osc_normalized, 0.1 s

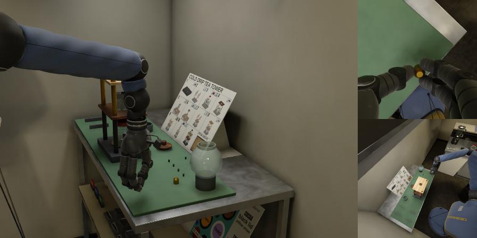R 643 -477 72, -2 -3 -100, -72 -69 3, 6, tips 0 -16 177, 15 13 178, -15 13 178. Base. Camera 482 -1605 643, 24 92 -31, 97 -25 1

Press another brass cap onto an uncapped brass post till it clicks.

[0.010, 0.016, 0.053, 0.000, 0.000, 0.000, 1.00, 0.000, 0.000, 0.000, 0.000, 0.000, 0.000, 0.000, 0.000, 0.000, 0.000, 0.000, 0.000]
